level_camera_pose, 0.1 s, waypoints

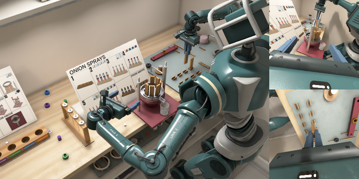R 268 898 1301, -1 100 1, -64 -2 77, 7. L -60 854 893, 57 21 79, 81 0 -58, 109. Base. Camera 1057, -2 67 74, 100 3 0
R567724575499600501436498577007 L485714473557521579581500442109 B500500500

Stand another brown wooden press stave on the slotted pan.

R559711568500600500436500577005 L485713473 B500499500
